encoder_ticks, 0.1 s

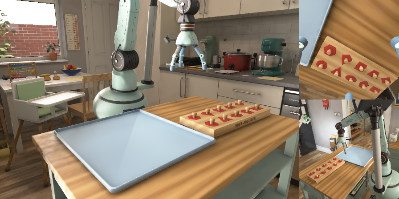R joints -11 -2 112 -2 63 -78, 369 73 1118, 0 0 -100, -1 100 0, 142, tips 0 -82 147, 71 41 146, -71 41 146. Torso joints 280. Base. Camera 1022 -637 1224, -76 59 -26, 61 79 0
1917,2028,3317,2028,2760,1159,142,0,-82,147,71,41,146,-71,41,146,280,0,0,2048

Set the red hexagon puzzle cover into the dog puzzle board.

done
